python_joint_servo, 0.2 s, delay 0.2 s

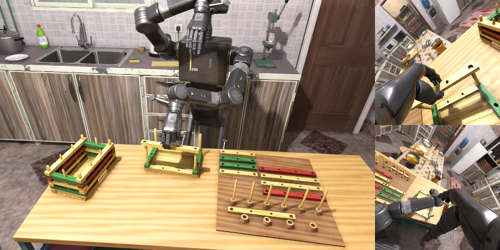R joints 129 7 -71 88 -90 109 -100, 367 47 503, 0 0 -100, 100 0 0, 96, tips 15 -12 123, 21 106 124, 4 106 125, -13 107 122, -28 104 102. L joints 67 -2 -50 64 15 -84 50, 641 -16 164, 9 0 -100, -99 -9 -9, 18, tips 15 -31 125, 23 -63 125, 6 -64 125, -10 -42 56, -22 -41 51. Torso joints 351. Base. Camera 1446 273 806, -82 -21 -54, -26 97 2
right.servo_j([2.246, 0.130, -1.243, 1.528, -1.562, 1.899, -1.738])
right.gripper.move(0.096)
right.move_thumb(0.015, -0.012, 0.123)
right.move_index(0.021, 0.106, 0.124)
right.move_middle(0.004, 0.106, 0.125)
right.move_ring(-0.013, 0.107, 0.122)
right.move_little(-0.028, 0.104, 0.102)
left.servo_j([1.169, -0.034, -0.877, 1.116, 0.266, -1.468, 0.871])
left.gripper.move(0.018)
left.move_thumb(0.015, -0.031, 0.125)
left.move_index(0.023, -0.063, 0.125)
left.move_middle(0.006, -0.064, 0.125)
left.move_ring(-0.010, -0.042, 0.056)
left.move_little(-0.022, -0.041, 0.051)
torso.move(0.351)
base.move(0.000, 0.000, 0.000)

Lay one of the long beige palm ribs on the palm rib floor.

left.servo_j([1.160, -0.022, -0.861, 1.120, 0.296, -1.457, 0.844])
left.gripper.move(0.003)
left.move_thumb(0.016, -0.043, 0.121)
left.move_index(0.023, -0.058, 0.124)
left.move_middle(0.006, -0.059, 0.123)
left.move_ring(-0.011, -0.042, 0.056)
left.move_little(-0.021, -0.041, 0.052)
